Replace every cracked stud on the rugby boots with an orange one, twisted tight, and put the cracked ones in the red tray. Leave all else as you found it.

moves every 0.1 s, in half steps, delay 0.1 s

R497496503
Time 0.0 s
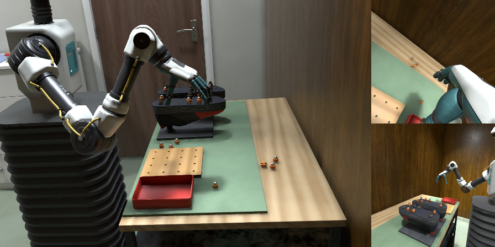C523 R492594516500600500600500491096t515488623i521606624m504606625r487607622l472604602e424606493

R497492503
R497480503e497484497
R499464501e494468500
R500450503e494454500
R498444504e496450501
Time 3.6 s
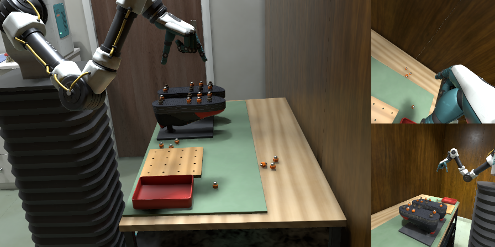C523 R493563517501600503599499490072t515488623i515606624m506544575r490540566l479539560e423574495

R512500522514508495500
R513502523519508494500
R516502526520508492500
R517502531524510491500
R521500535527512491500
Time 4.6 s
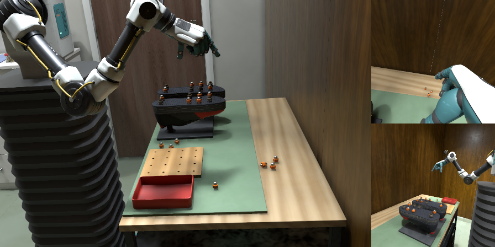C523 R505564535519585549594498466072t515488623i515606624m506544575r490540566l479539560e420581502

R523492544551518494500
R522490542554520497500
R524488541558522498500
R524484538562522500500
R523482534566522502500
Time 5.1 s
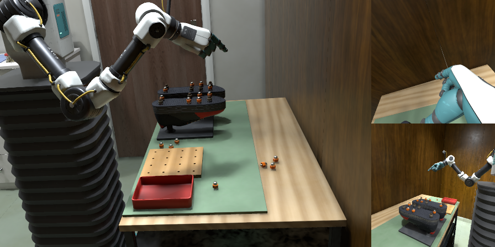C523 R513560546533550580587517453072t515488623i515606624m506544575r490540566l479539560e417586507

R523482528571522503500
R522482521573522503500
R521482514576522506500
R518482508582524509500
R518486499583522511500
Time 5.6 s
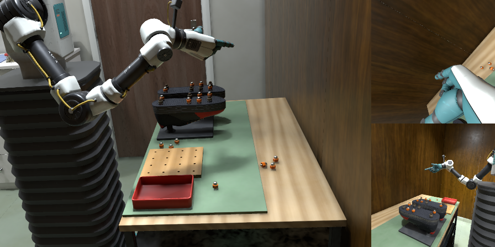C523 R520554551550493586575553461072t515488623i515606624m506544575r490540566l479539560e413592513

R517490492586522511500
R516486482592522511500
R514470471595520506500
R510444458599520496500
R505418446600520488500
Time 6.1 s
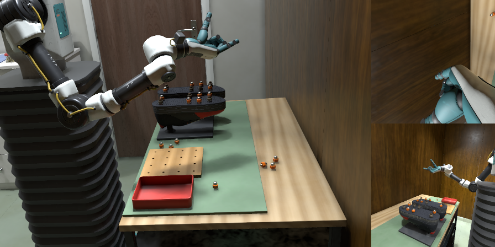C523 R525547544564443551567574498072t515488623i515606624m506544575r490540566l479539560e409595519

R497406435599516480500
R491410427597514476500
R485426419600512476500
R478442414600508473500
R474458412602506472500
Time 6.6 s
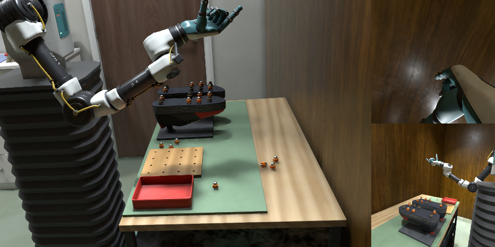C523 R523526521553419475581539544072t515488623i515606624m506544575r490540566l479539560e411595525

R473476414600506471500
R471492415599506469500
R471506421598506468500
R471522426596506466500
R472536436594508466500
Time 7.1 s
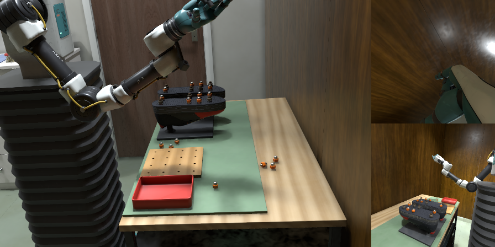C523 R515527494531467411583464542072t515488623i515606624m506544575r490540566l479539560e415594532

R473546446592510465500
R475556458589512464500
R476564465584514470500
R477572466573520479500
R478578461561524493500
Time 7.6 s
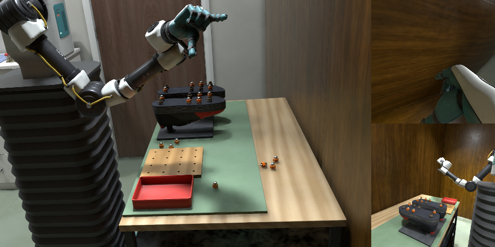C523 R508546481519533408569428489072t515488623i515606624m506544575r490540566l479539560e418592537

R481584458552528507500
R481586461548528514500
R483584475549526512500
R494578500552526501500
R506568527554530491500
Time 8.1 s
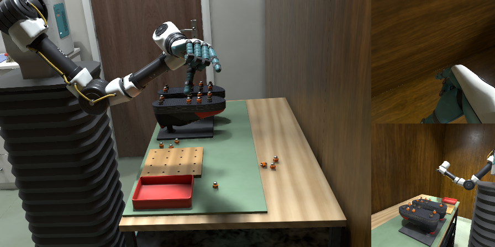C523 R503569474499569428565446447072t515488623i515606624m506544575r490540566l479539560e421590534

R514554545550530484500
R517540552543528482500
R516532550539528483500
R513526550535528485500
R510520550532528487500
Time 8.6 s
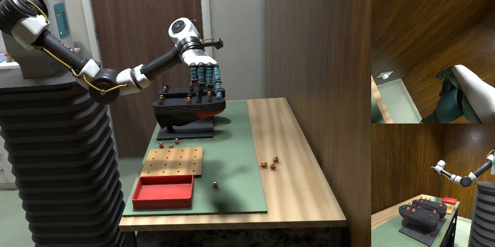C523 R508584487497594466537469412072t515488623i515606624m506544575r490540566l479539560e430582539

R509518551529526490500
R506514548524526491500
R504510545522524494500
R502506541519522494500
R501504537517520495500
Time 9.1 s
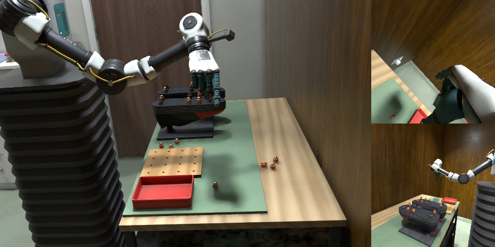C523 R510589499499599486516486402072t515488623i515606624m506544575r490540566l479539560e434578543

R500504535514518498500
R499500531511516498500
R499500528510514499500
R499498523507512499500
R498498518506510500500
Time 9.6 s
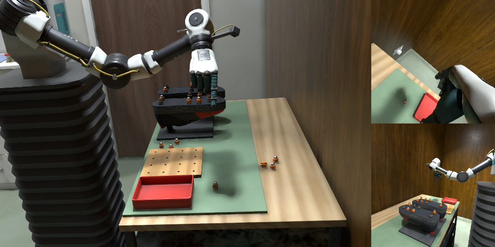C523 R511590508500600498500498400072t515488623i515606624m506544575r490540566l479539560e438573547

R497498514504508499500
R498498510503504500500
R498496507
R498496504500500500500
hold
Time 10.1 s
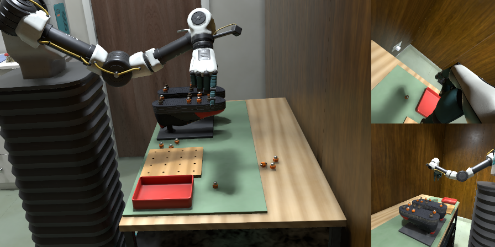C523 R510590510500600500496500400072t515488623i515606624m506544575r490540566l479539560e438572547

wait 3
R497496503
R496494504
hold
hold
R497496503
B499503503
B497511511
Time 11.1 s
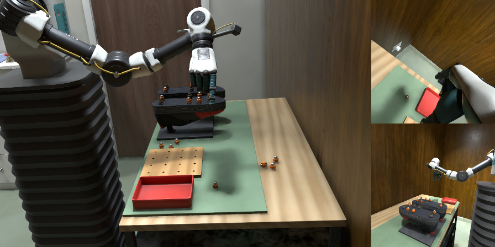C523 R510590510500600500496500400072t515488623i515606624m506544575r490540566l479539560e438572548

B493522521
B489531531
B486539539
B485545544
B484547547
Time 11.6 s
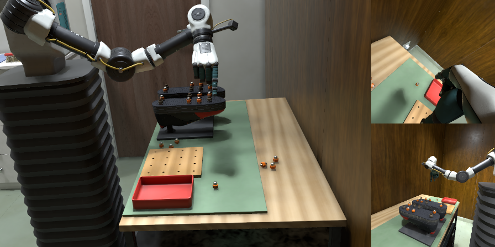C523 R513590537500600500505500400072t515488623i515606624m506544575r490540566l479539560e437572568

B484546547
B485543544
B487538538
B489530530
B493521521
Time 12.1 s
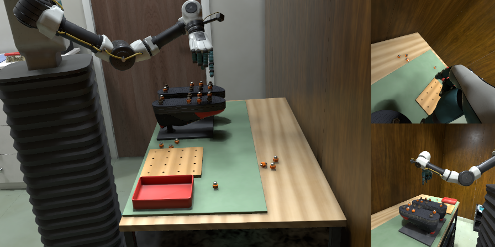C523 R511590586500600500522500402072t515488623i515606624m506544575r490540566l479539560e432572602

B497510511
hold
hold
hold
hold
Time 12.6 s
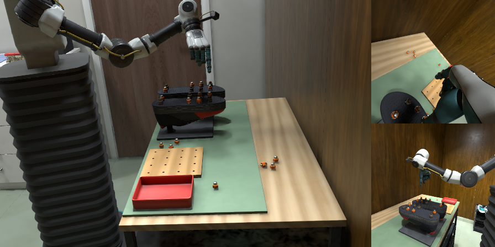C523 R510590596500600500526500403072t515488623i515606624m506544575r490540566l479539560e430572610

hold
hold
hold
hold
hold
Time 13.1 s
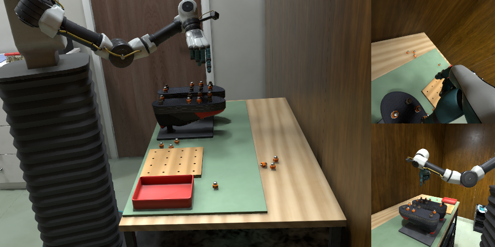C523 R509590597500600500526500403072t515488623i515606624m506544575r490540566l479539560e430572611

hold
hold
hold
hold
hold
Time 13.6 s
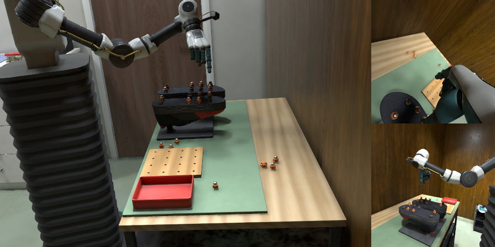C523 R510590597500600500526500403072t515488623i515606624m506544575r490540566l479539560e430572611

R500516500500512500500t500505501i500495501
R504536499500526500500t500512501i500489501
R509556498500538500500t500513501i500486501
R509566498500546500500t500513500i500486500
R504560496500542500500t500512500i500487500
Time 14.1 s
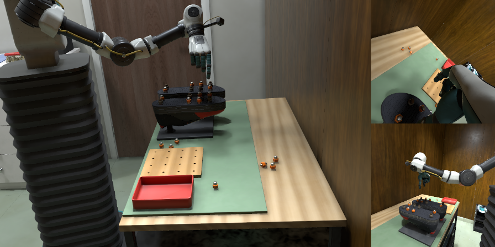C523 R511597596500600500510500400055t515499624i515594625m506544575r490540566l479539560e432570610

R503540497500530497500t500513500i500487500
R501520499500516497500t500513500i500487500
R499506501500508500500t500511500i500488500
Rt500509500i500489500
Rt500509500i500496500
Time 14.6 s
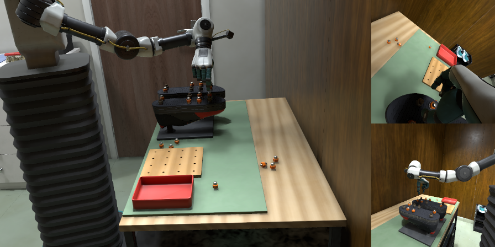C523 R512608595500600500485500401024t515519624i516572625m506544574r490540566l479539560e437564608

Rt500507500i500496500
Rt501510498i501488497m500500499r500500499l500500499
Rt500502500i500498500m500500499r500499500l500499500
Rt501513497i501488497m500500499r500500499l500500499
Rt499497500i499504501m500500501r500500501l500500501
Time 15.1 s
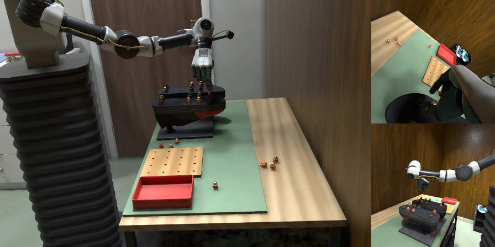C523 R512608595500600500485500401008t516529624i516561624m506544574r490540565l479539559e437564608

R496506501t499497501i499505501m500500501
R496522501
R497536503500502500500
R497542503
R497536503
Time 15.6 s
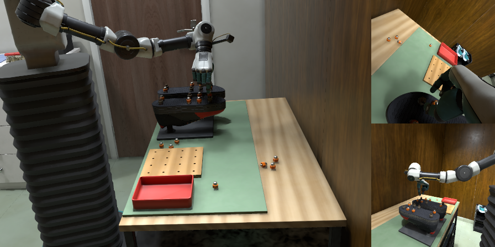C523 R512614595500600500485500401012t515528625i515566625m506544575r490540566l479539560e437564608

R496528501
R496518501
R496510501
R497504503
hold
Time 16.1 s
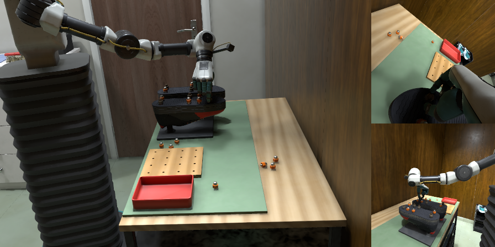C523 R512620595500600500485500401012t515528625i515566625m506544575r490540566l479539560e437564608

R499496501
hold
hold
Rt500507500i500496500
hold
Rt500506500i500496500
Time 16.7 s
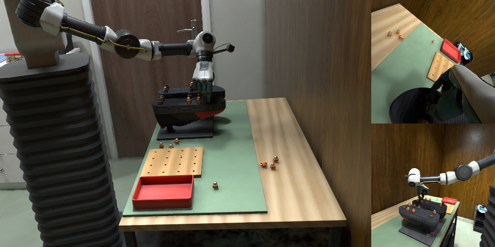C523 R512620596500600500485500401007t515531625i515564625m506544574r490540566l479539560e437564608

Rt500500499i500496500
Rt500503499i500499500
Rt502518494i503485495m500500498r500500498l500500498
Rt504533487i505472487m500500497r500500497
Rt506542478i508463479m500500497l501500497
R497496500499492499500m500500497r500500497
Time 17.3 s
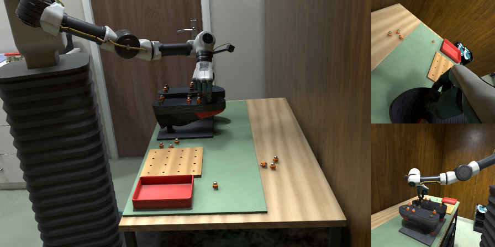C523 R512621596500600500485500401004t515534624i517561625m506544573r490540565l478539559e437564608

R499496499499474499500m500500497r500500497l501501497
R497494500500462500500m500500497r500500497
R497494500500458500500m500500497r500500497l500500498
R499496499499458499500t504539479i508463479m500500497r500500497l500500498
R500496500499458499500
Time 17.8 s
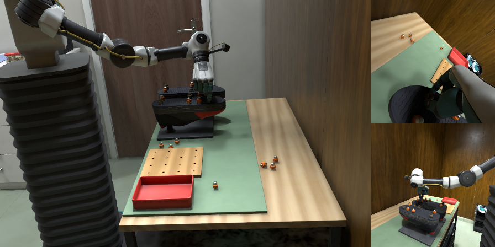C523 R512621596500600500511500401003t518535624i515561625m507544568r490540560l479540555e428575608

R500496500500460500500t501539479m500500497r500501498l500501498
R501496499501462499500
R503496500500462497500
R503494500499464499500t498539479m500501498r499501499l500501499
R501496501499466499500
